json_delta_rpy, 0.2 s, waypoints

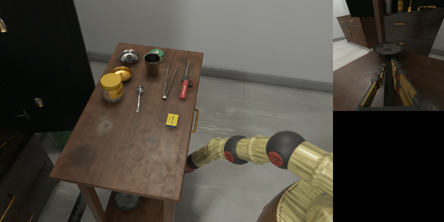R 635 274 385, 14 93 -35, 99 -15 -1, 20. Camera 94 557 1689, 54 -38 -75, -56 -83 1

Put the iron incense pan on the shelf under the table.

{"arm": {"position": {"x": 0.0, "y": 0.1, "z": -0.1}, "rotation": {"roll": 0.0, "pitch": 0.1, "yaw": 0.1}, "grip": 0.35}}
